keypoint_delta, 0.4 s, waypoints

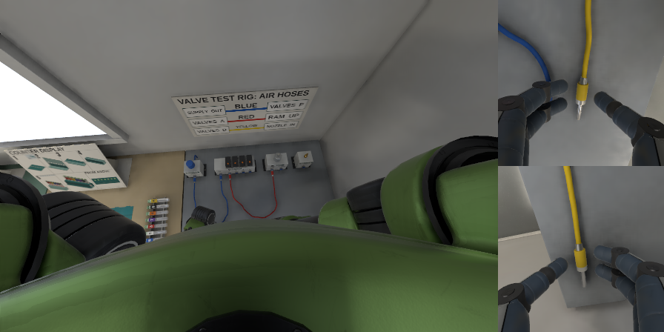R 424 940 -19, 0 100 0, 1 0 100, 29, tips 0 -24 146, 12 23 147, -12 23 147. L -186 937 -17, 0 100 0, 3 0 -100, 29, tips 0 24 146, 12 -23 147, -12 -23 146. Base. Head -5 69. Camera 1819, 0 93 36, 100 0 0

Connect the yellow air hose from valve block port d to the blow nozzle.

R501500502t500499499i500499500m500500500 L501500501499500505500500496t500500500i500499500m500499500
